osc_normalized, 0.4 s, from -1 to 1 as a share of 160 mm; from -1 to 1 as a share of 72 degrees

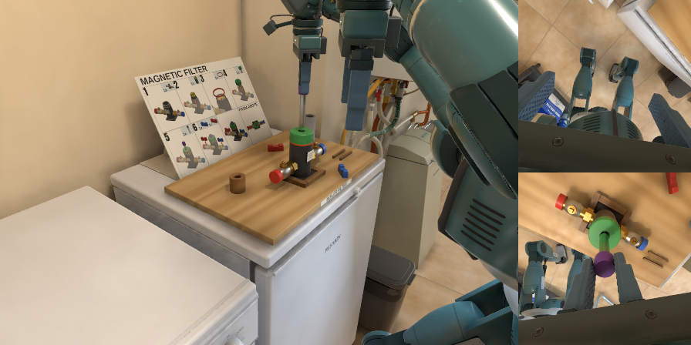R 425 -314 262, 0 0 -100, 19 -98 0, 23. L 345 75 331, 0 0 -100, 0 -100 0, 110. Base. Camera 391 572 474, 14 -88 -45, -99 -16 0

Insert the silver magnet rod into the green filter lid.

[0.000, -0.007, -0.058, 0.000, 0.000, 0.000, 0.76, 0.000, 0.000, 0.000, 0.000, 0.000, 0.000, -1.00, 0.000, 0.000, 0.000]
